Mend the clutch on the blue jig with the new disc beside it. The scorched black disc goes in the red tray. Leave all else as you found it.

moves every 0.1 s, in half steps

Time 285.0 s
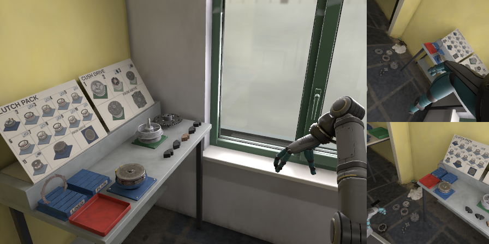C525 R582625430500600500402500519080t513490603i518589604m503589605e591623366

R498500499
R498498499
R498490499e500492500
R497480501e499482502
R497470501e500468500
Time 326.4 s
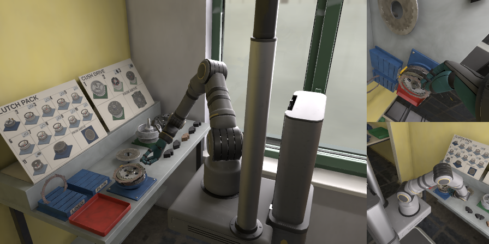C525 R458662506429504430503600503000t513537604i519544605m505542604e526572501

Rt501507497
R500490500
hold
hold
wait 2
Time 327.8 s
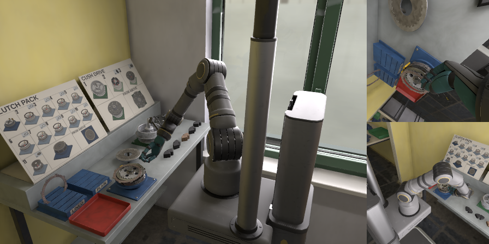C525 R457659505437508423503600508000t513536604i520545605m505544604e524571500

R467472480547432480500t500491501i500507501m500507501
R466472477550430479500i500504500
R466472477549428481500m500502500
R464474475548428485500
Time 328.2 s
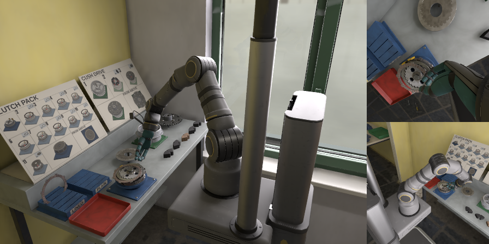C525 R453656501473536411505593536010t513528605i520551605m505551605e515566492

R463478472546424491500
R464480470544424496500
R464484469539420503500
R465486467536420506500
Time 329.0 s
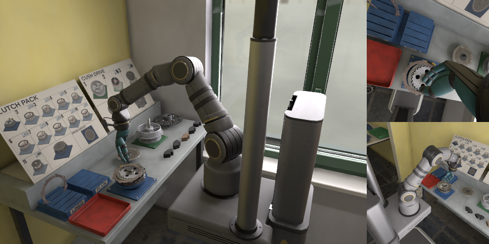C525 R444652492542572444455570556011t513528605i520551605m505552605e504564481

R466500463509414503500
R466502463504412499500
R467504461501412496500
R469506462499412491500
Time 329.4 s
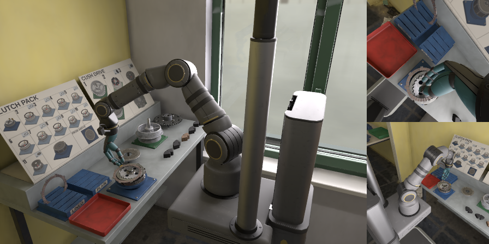C525 R439653487562574474432567530011t513528605i520551605m505552605e499567481

R469510462501414485500
R471514462502414482500
R471518462505414479500
R473522463509416474500
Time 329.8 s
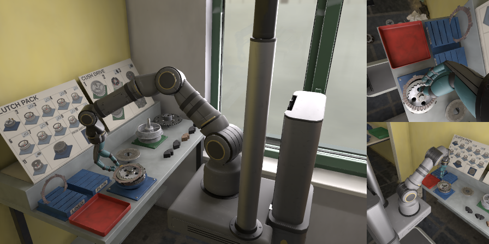C525 R435654481573567509433574496011t513528605i520551605m505552605e490573479

R473524463512418470500
R475526464513418469500
R478530467513424469500
R485534471512432472500
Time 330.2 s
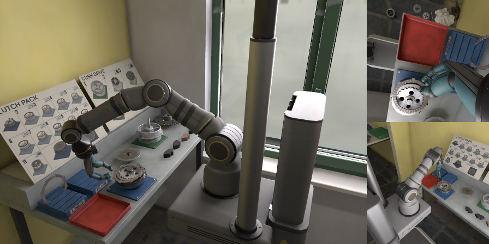C525 R430658477570553548454585474011t513528605i520551605m505552605e480582472

R496542486509452480500
R506546500506472489500e485524495
R508536507e494516506
hold
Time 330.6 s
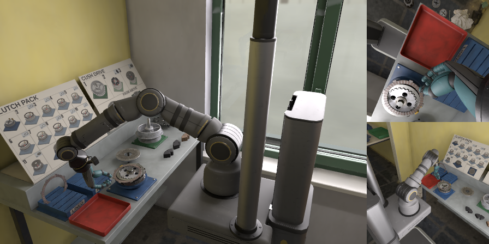C525 R430665476563544564468590469011t513528605i520551605m505552605e476587469

hold
hold
hold
R508508507498500506500
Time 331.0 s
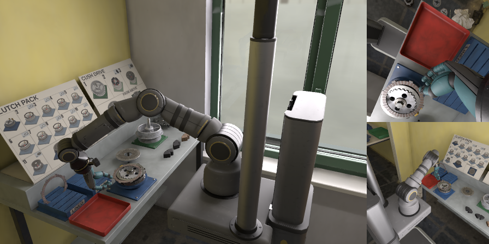C525 R430666476562544564468590469011t513528605i520551605m505552605e476587470

R515516512499500508500
R517518517502500505500
R517512517507500498500
R516506516512500491500
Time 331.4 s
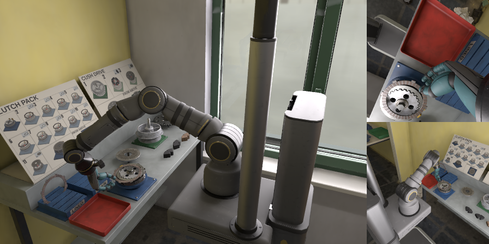C525 R432668478562544565466590471011t513528605i520551605m505552605e477585471

R516504516515500486500
R514502515517500483500
R514502513517500483500
R509500510513500488500
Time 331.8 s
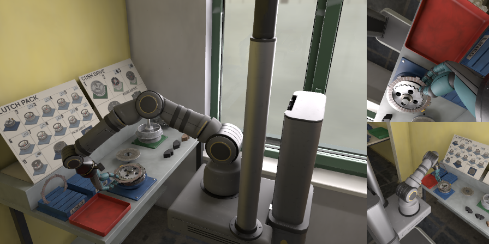C525 R435669481565532569475595479011t513528605i520551605m505552605e475588469

hold
hold
hold
Rt500504500i500497500m500497500
Rt500506500i500495500m500495500
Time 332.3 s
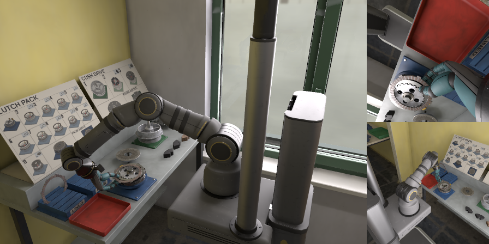C525 R435669481566530569476595481010t513528605i520551605m505551605e475589468

Rt500506500i500495500m500495500
Rt500506500i500495500m500494500
Rt500504500i500495500m500494500
R501494503t500504498i500498499m500498498
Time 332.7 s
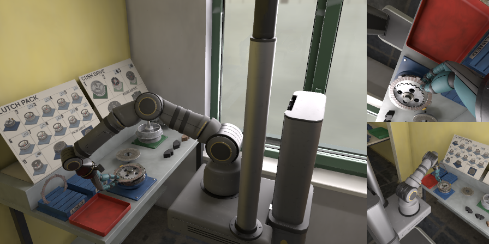C525 R435669481566530569476595481001t513532606i520546606m506546607e475589468

R501488503t501509496i499497498m500498497
R502478501502502494500t501511496m499498497
R500472500506502489500i499496498m499496498
R499464497510502482500t501508497
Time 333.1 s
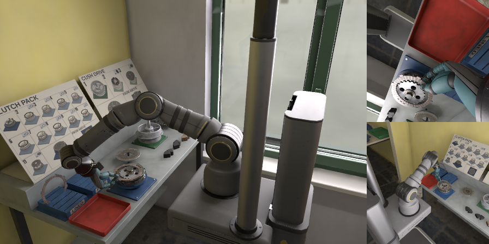C525 R435666481567528569478596483000t513535604i520546605m505546605e475589468

R499458497516500478500
R499460497516500478500
R499466497513500481500
R500480500509502486500
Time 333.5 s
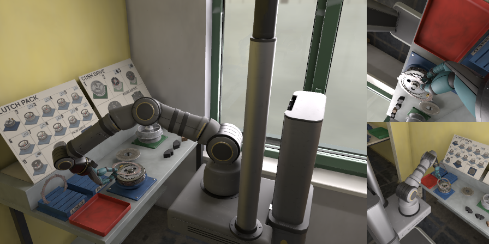C525 R435659481569514571490599491000t513534604i520545605m505545605e472592464

hold
R502496501
hold
hold
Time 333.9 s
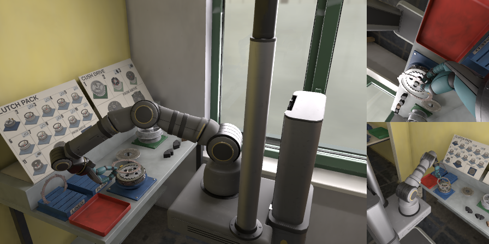C525 R435658480570510570493599493000t513534604i520545605m505545605e472593463

hold
R502492507495510507500
R504484514490524516500
R507470522486542527500
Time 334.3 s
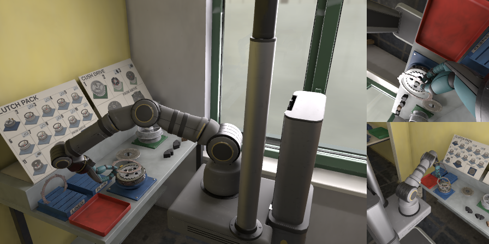C525 R435657481573514567490599491000t513534604i520545605m505545605e473592464

R509462529481556536500
R512456532480566540500
R513456534481570542500
R518460534484574539500
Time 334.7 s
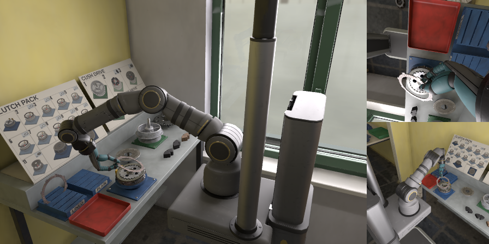C525 R437651485586536537465593489000t513534604i520545605m505545605e479584473

R519466536490576535500
R521472537494578530500e558456546
R524478536498580525500
R525482536501582522500
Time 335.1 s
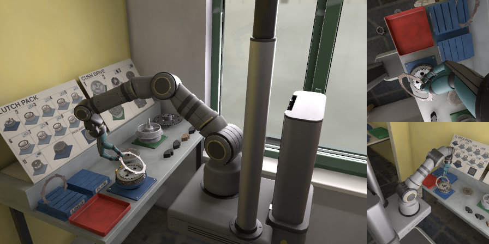C525 R441647489585553497447585505000t513534604i520545605m505545605e489575481

R527486537502584518500
R525490536502584513500t500509497i499496499m500497500
R522492535499584510500
R518496534494582504500
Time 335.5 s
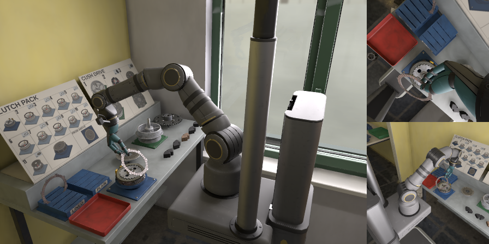C525 R444645493569560460449580531000t513534604i520545605m505546606e497570484

R512500534489582502500
R506504532482580496500
R501508532477580494500
R498512531474580491500
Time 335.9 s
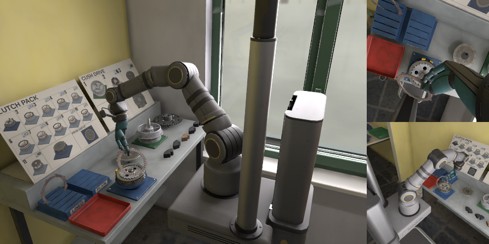C525 R445646498543555428467583545000t513534604i520545605m505546606e501570488

R496514530472580490500
R495514528472580490500
R493516527471580492500e524518534
R486520527470580496500
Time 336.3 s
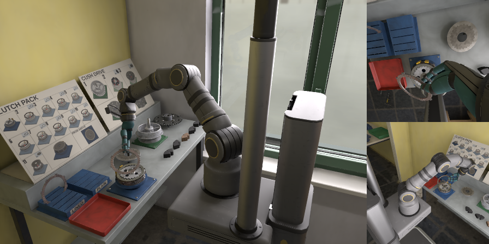C525 R442648502507540409492591540000t513534604i520545605m505546606e503573493

R479526524468578500500
R464532524467578503500
R454538522466576507500
R444542521469574510500
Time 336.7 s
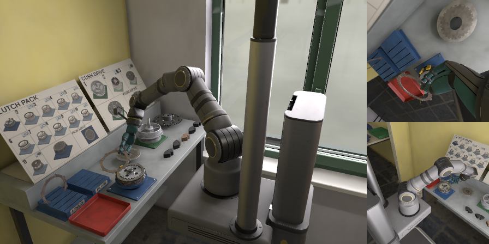C525 R436652505466523409506597522000t513534604i520545605m505546606e506577498

R439548517472568514500
R435552516479558512500
R435554511484548509500t501509497m500496497
R433556509492534506500
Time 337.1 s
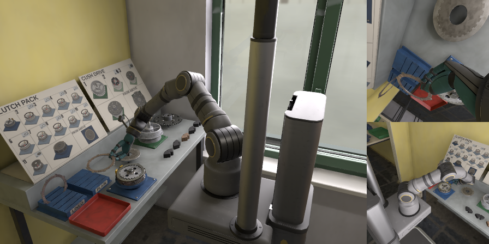C525 R425660509435508424505600506000t513534604i520545605m505546606e507583503

R437554505497524503500
R446552504500516500500
R457546502503510499500
R472540501506506496500
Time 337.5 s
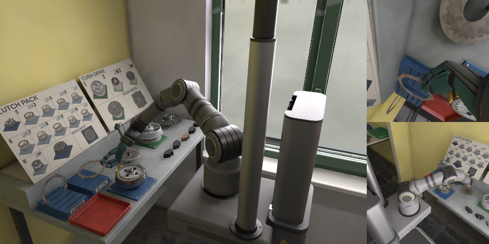C525 R415668510427506432505600504000t513534604i520545605m505546605e502591504

R483534500506504496500
R492530499506502494500
R498528499506502494500
R500518500
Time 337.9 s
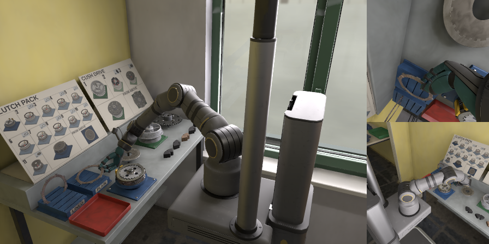C525 R413674510426510434508599507000t513534604i520545605m505546605e499594504

hold
hold
hold
R498500499507500492500t501507498m500498499
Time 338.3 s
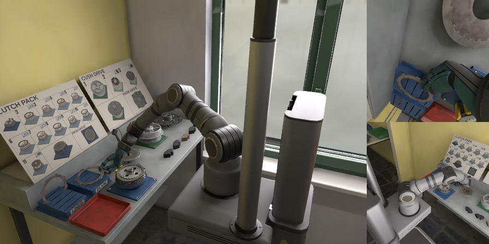C525 R413675510426512434509599508000t513534604i520545605m505546605e499594504

R498504499514498484500t500502500i500499500m500499500
R499506497521498476500t500499500i500501500m500501500
R499508497523498472500t500499500i500501500
R498506499525500471500t500498500i500502500m500502500
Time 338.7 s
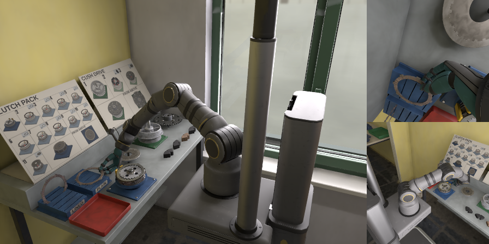C525 R413677510429526435519597517001t513533605i520547606m506547605e495591499

R500506500524500473500t500498500i500503500m500502500
R507502509521500478500t500495500i500505500m500505500
R518498515513500486500
R524486521510500489500
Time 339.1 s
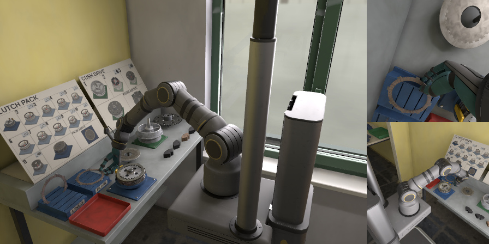C525 R414678511433543439532590529010t513528605i520551606m506551605e491587494

R528472523510500489500t500498500
R529456521510496489500
R534448518510490489500
R540454512505478493500
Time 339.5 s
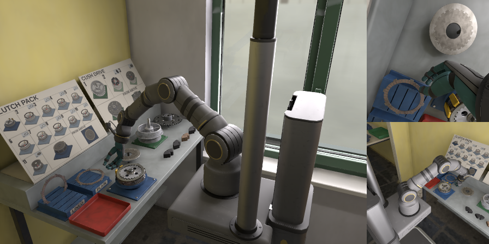C525 R419673514437550441537586534013t513527605i520552606m506552605e492582491

R548466508499466497500
R553478506496458501500
R556484505492454504500
R556486503492452504500
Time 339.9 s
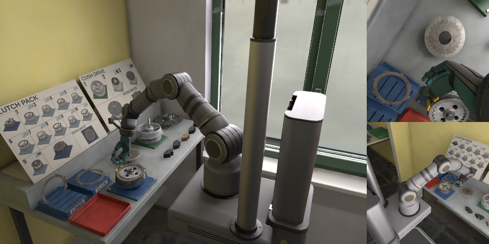C525 R428668515451550429529586541013t513527605i520552606m506552605e496580493

R557486501490452503500
R555486500490452503500
R555488500492452504500
R555488500492452504500
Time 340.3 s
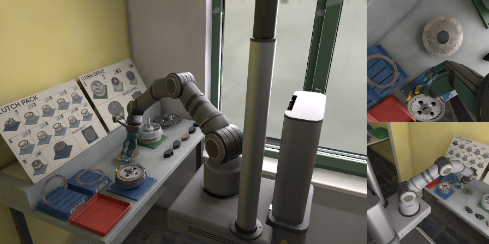C525 R438666515471546416516589543013t513527605i520552606m506552605e499580496

R555488500492454504500
R548494496493460502500
R537502492493468502500
R522510486496480501500
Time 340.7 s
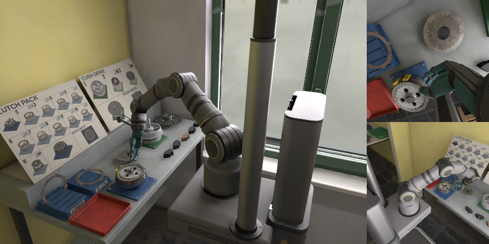C525 R446664514491542410504591542013t513527605i520552606m506552605e500581498

R510516484
R503514486
R500510489
hold
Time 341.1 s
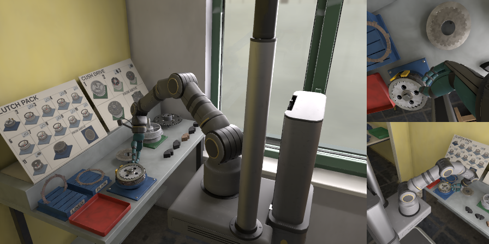C525 R448667512495541409502591541013t513527605i520552606m506552605e500581498

hold
hold
hold
R501500496
R501500492497500501500
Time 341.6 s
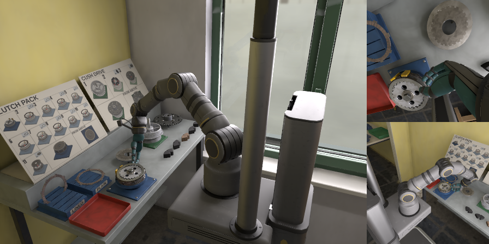C525 R448667511495541409502591541013t513527605i520552606m506552605e500581498

R501500490
R501500492
R500498494
R499496496
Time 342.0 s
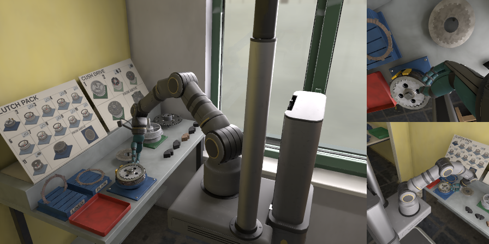C525 R448667510495540408502592540013t513527605i520552606m506552605e500581497

R499494496e505498504
R499494496
R499494496
hold
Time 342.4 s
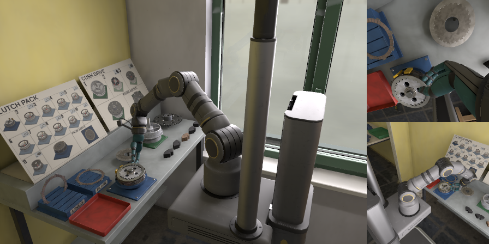C525 R448666509495540408502592540013t513527605i520553606m506553605e501580498

R499494496
R499496496
R499496496
Ri499498499m500499500
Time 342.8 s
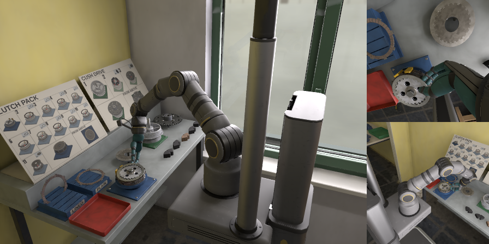C525 R448666509495540408502592540014t513527605i520553606m506553605e501579497

hold
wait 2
R501498496m499498499
R501496496498500499500i501500500
R500494494
